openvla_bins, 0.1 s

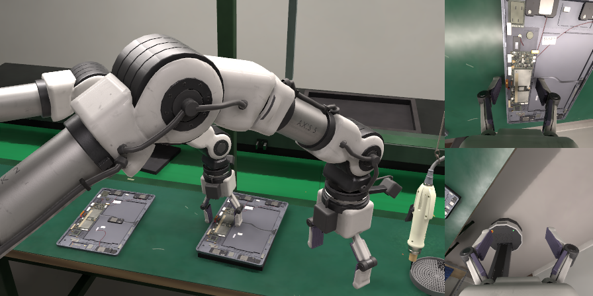R 185 188 827, 1 87 49, 50 42 -76, 96. L 3 179 1283, 11 88 46, 93 7 -35, 66. Camera 1574, -2 -87 -49

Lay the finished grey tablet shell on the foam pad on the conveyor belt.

128 128 128 128 128 128 255 127 128 129 128 128 128 70
